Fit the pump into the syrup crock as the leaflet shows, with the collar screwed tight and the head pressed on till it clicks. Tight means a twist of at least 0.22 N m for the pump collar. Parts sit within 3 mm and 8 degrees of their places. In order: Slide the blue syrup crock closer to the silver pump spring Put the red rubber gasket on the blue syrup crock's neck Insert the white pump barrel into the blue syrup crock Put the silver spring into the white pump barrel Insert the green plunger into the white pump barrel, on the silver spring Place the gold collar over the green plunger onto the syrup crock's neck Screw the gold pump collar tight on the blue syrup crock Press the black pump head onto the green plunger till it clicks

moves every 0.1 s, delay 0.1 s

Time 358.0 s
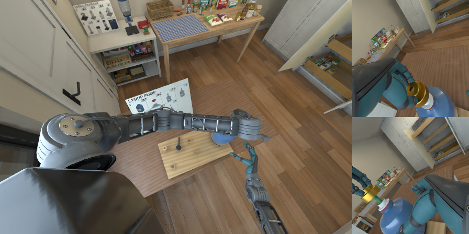C564 R592670282449527582585500553096t515488623i521606624m504606625r487607622e582609157 L580645311503600504461504408030t513475624i524430625m506431625r490457556e483623306

L500516499
L500517500
L500517500
L500515500
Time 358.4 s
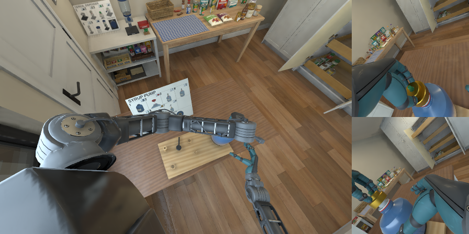C564 R592670282449527582585500553096t515488623i521606624m504606625r487607622e582609157 L580652310503600504461504408030t513475624i524430625m506431625r490457556e481625304

L500511500
L500508500500502500500
L500505500500512500500e490500511
L500504501500522500500
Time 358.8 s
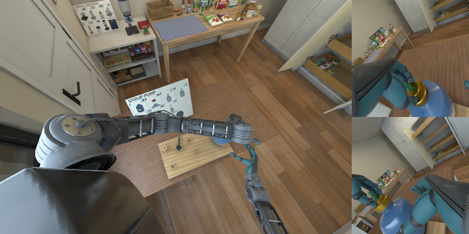C564 R592670282449527582585500553096t515488623i521606624m504606625r487607622e582609157 L580656310503600504460504408030t513475624i524430625m506431625r490457556e480627304

L499503502500527500500
L499502501500526500500
L499501501500517500500
hold
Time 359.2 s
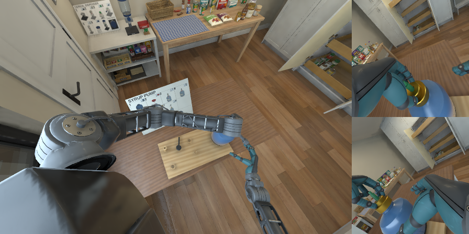C564 R592670282449527582585500553096t515488623i521606624m504606625r487607622e582609157 L580657311504600503429505430029t514475624i524430625m506432625r490457556e472626311

hold
L500502501499521500500t501473491i498516496m500510496
L500502501499542500500t501478494i499513497m500508498
L500502502500550500500t501482495i499511497m500506498e482481530
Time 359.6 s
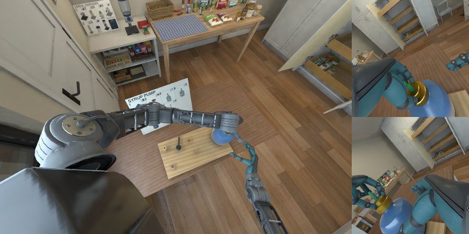C564 R592670282449528582585500553096t515488623i521606624m504606625r487607622e581609157 L580657311504600501415504448030t513475624i524430625m506432625r490457556e469625314

L501502502500550500500t501484497i499510498m500505499
L501502502499548500500t501486497i499509498m500504499
L501502502499546500500t501487497m500503499
L501502502499545500500t501488497i498508498
